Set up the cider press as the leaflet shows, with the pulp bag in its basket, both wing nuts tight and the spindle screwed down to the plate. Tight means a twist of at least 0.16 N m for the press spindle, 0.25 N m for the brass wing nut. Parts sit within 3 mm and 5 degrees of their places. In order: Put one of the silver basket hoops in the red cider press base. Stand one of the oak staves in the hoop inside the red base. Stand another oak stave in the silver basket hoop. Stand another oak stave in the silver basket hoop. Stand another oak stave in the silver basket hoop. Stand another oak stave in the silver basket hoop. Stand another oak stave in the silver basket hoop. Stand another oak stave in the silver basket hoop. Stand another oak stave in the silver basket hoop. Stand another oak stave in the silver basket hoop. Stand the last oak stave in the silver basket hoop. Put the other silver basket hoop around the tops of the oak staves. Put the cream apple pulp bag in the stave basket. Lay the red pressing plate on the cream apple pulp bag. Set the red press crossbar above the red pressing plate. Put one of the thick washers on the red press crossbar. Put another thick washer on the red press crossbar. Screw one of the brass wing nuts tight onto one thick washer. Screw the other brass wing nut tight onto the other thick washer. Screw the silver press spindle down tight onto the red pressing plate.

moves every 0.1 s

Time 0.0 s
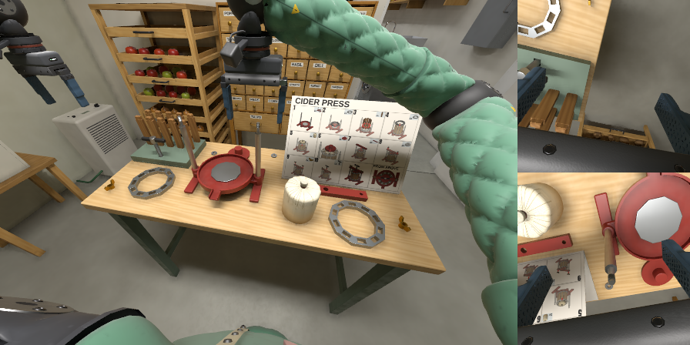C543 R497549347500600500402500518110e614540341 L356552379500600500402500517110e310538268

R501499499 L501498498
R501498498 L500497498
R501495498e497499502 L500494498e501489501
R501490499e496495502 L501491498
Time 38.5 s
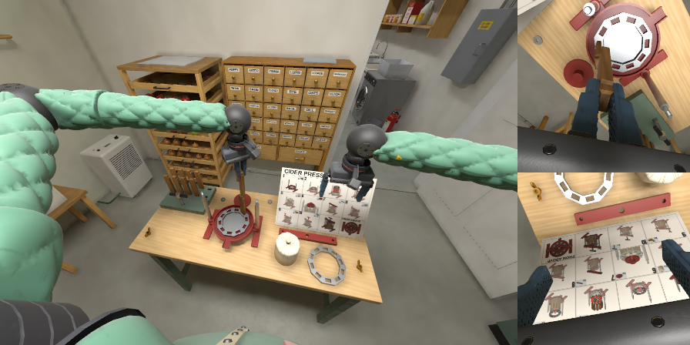C543 R568617342500600500402500518110e678561281 L484615366499600500410499456011e359543347

L506545492500516499500e512522510
L501551498500514500500e507527508
Re498503503 L499551499500513500500e508526507
L499548499501512500500e507524507
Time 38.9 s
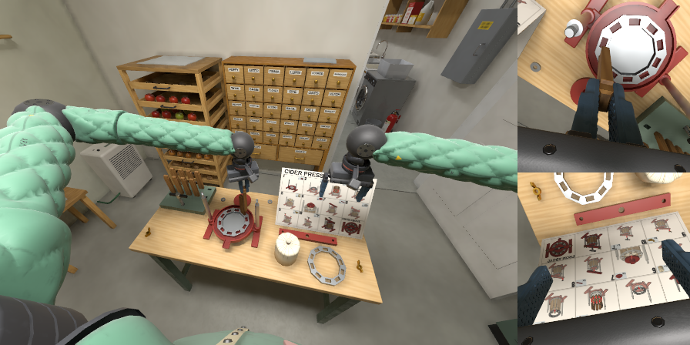C543 R568618342500600500402500518110e678562281 L485638365499600500403499476011e363553349

Re498504503 L499544498501511499500e508523505
L499534498500508500500e505519504
L499523499500504500500e507514504
L500512499
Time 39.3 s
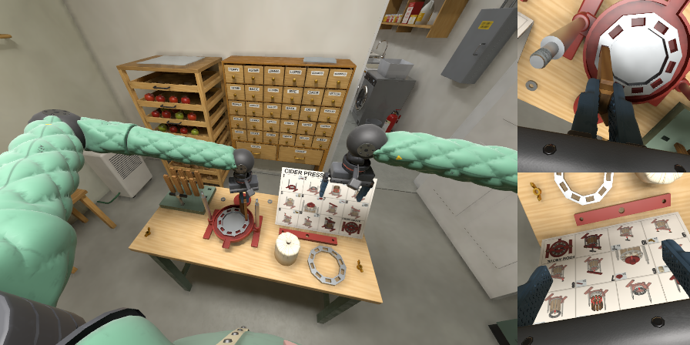C543 R568617341500600500402500518110e678562281 L485651365500600500401500486011e364560351

hold
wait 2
L499499499
hold
L498500500
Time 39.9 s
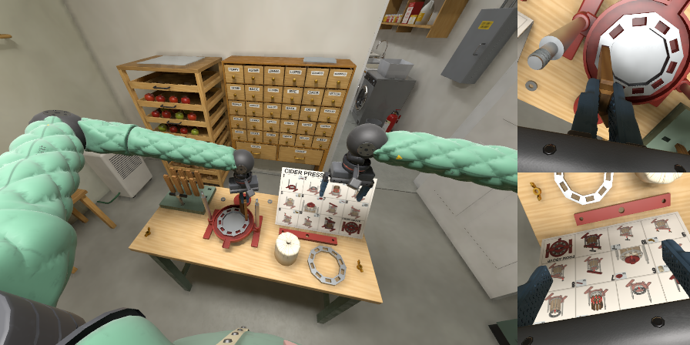C543 R568617342500600500402500518110e678562281 L485651365500600500401500486011e364560351

hold
hold
hold
L499502498500501500500
L499506498
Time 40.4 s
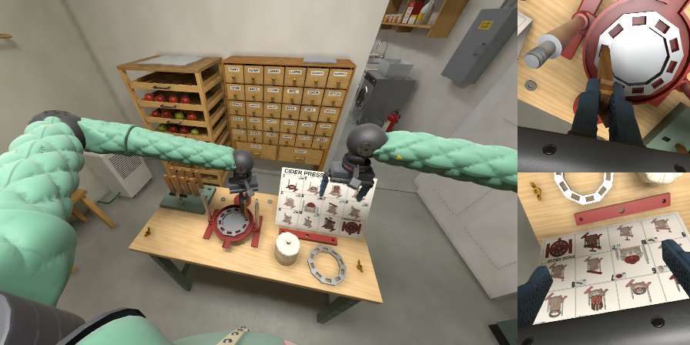C543 R568617342500600500402500518110e678562281 L484652365500600500401500486011e364561350

L500509499
L500509499
L500509499
L499508499
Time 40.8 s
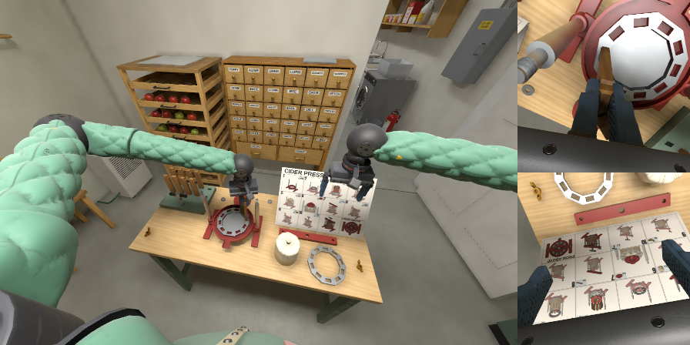C543 R568617342500600500402500518110e678562281 L484657365500600500401500487011e365563351

L499504499
hold
hold
L500500499500500500521
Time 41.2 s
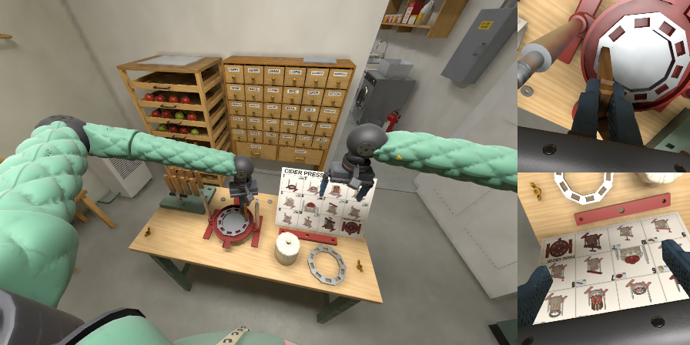C543 R568617342500600500402500518110e678562281 L484658365500600500401500487011e365564351

hold
hold
L499499499
L499490499
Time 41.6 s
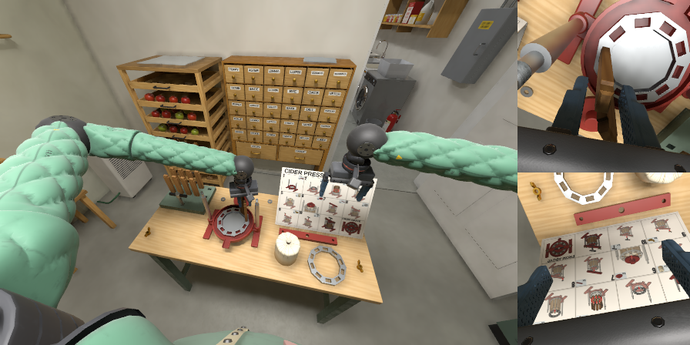C543 R568617342500600500402500518110e678562281 L484658365500600500401500487032e365564351

L499475499501498500500e501487501
L493468503501494500500
L481471510500487500500
L469482516499482500500
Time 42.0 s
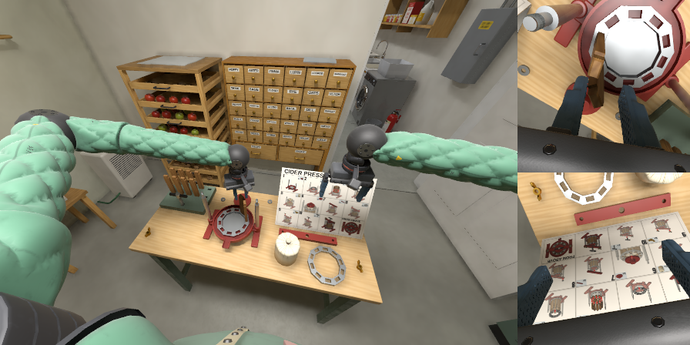C543 R568617341500600500402500518110e678562281 L479647368500600500404500474032e360559348

L463489521500481500500
L458494524500481500504e476498480
L456498525500481500500e477497480
L455500526500481500500e477500479
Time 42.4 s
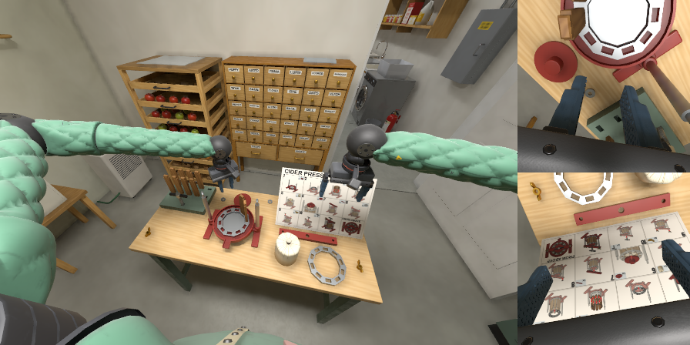C543 R568617342500600500402500518110e679562281 L462645379500600500415500447036e348557338

L454500528500481500500e479501480
L454501527501481500500
L454502527501481500500
L453503527500481501500
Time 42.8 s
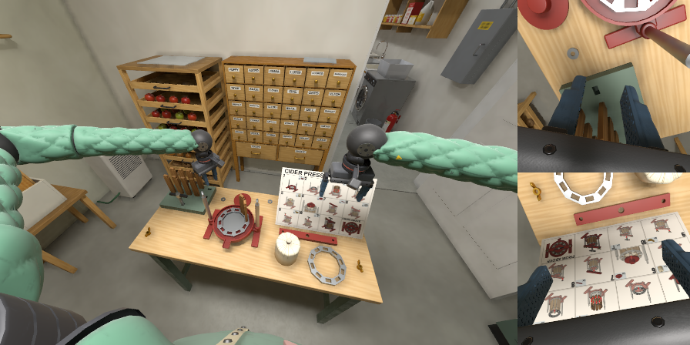C543 R568617342500600500402500518110e679562281 L442646391500600500433500426036e338558328

L453504528500481501503e492502490
L455506527500481500500e492500491
Re499499503 L457507525501481500500
L460509523501481501500
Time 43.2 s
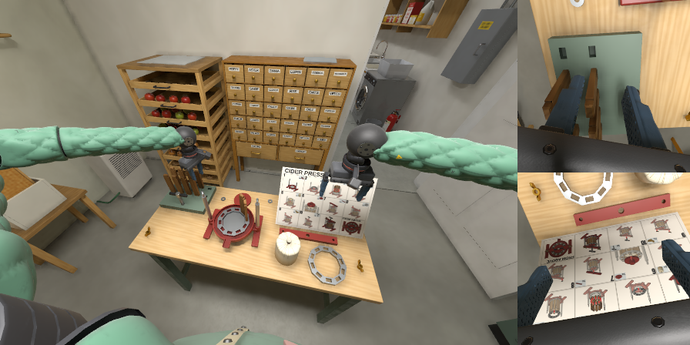C543 R568616342500600500402500518110e679561281 L423649403500600500457500410039e333557321

L462510522500481500497
L470515517500483500500
L481517511501486501500
L491513506501491501500
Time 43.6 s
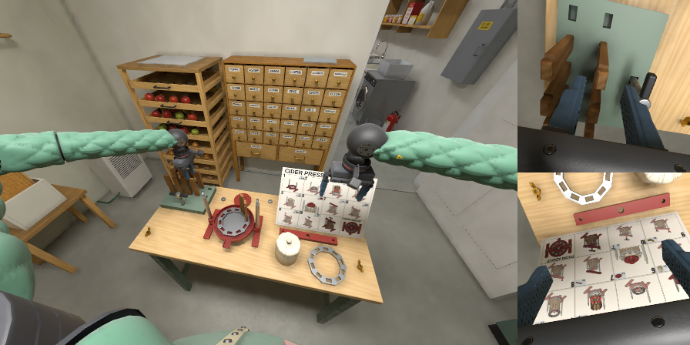C543 R568617342500600500402500518110e679561281 L411656410500600500479500402036e332560319

L498505501500496500500
hold
hold
hold
hold
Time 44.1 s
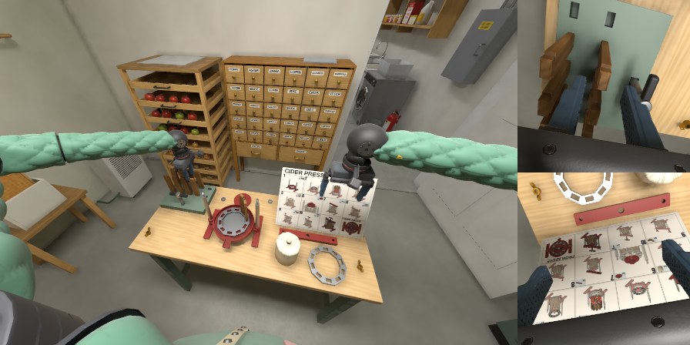C543 R568617342500600500402500518110e679561281 L411657410500600500481500402036e332561319

hold
hold
hold
L503497499
hold
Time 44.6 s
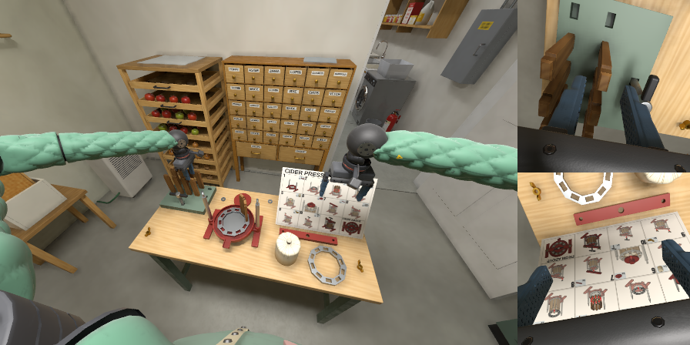C543 R568617342500600500402500518110e679561281 L411657410500600500481500402036e332561319

hold
hold
L500505498
L500512498501501500500
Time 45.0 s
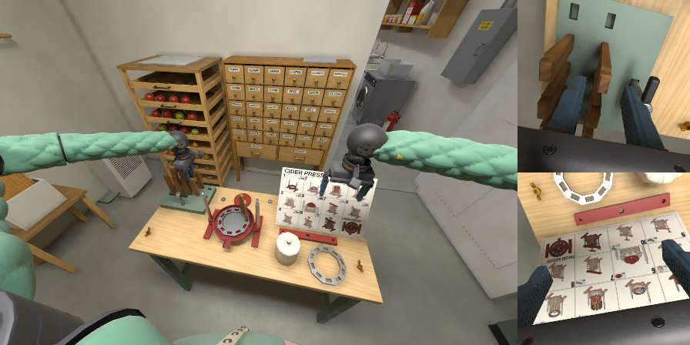C543 R568617342500600500402500518110e679561281 L411658410500600500481500402036e332561319

L501514499
L501512499e508503510
L501511499
L500509499
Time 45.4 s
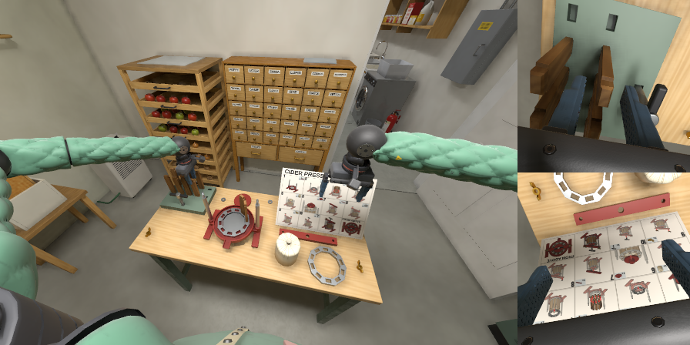C543 R568618342500600500402500518110e679561281 L411666410500600500480500402036e333563321

L500506498
hold
hold
L501498499500500500464
L501498499
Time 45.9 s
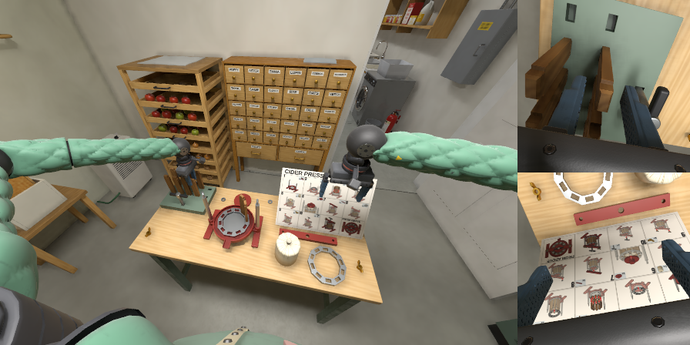C543 R568617342500600500402500518110e679561281 L411667410500600500480500402036e333564321

hold
hold
hold
hold
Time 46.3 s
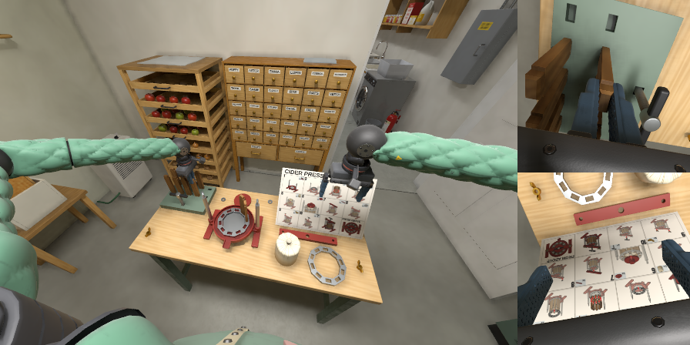C543 R568617342500600500402500518110e679561281 L411667410500600500480500402011e333564321

L501496498
L501488498
L501479499
L501477499
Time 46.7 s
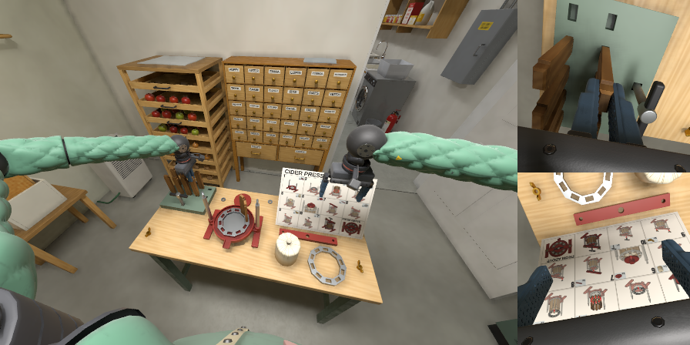C543 R568617342500600500402500518110e679561281 L411662410500600500480500402011e333563320

L501480499
L501489499
L501495499
hold
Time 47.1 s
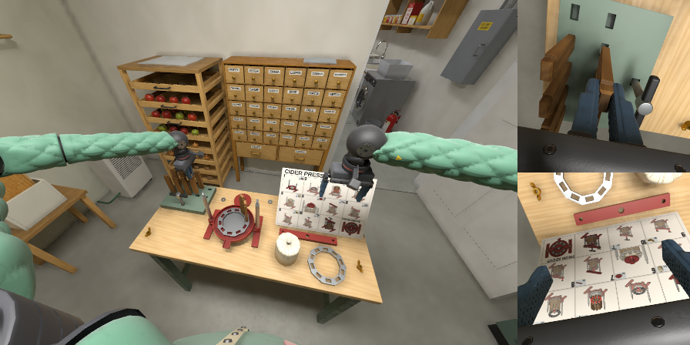C543 R568617342500600500402500518110e679561281 L411658410500600500480500402011e332562319

hold
L501481498500506500500
L502464497500513500500e501490502
L504456496500516500500e501487502
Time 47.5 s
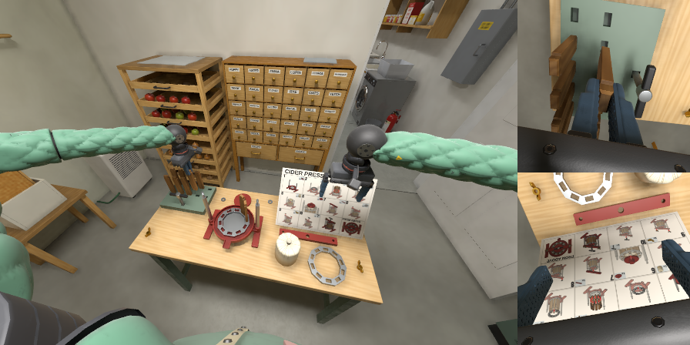C543 R568617342500600500402500518110e679561281 L412651410500600500471500404011e331559317

L506457494500518501500e501489502
L509460492500519501500e502489502
L513464490500519500500
L515470489499519500500
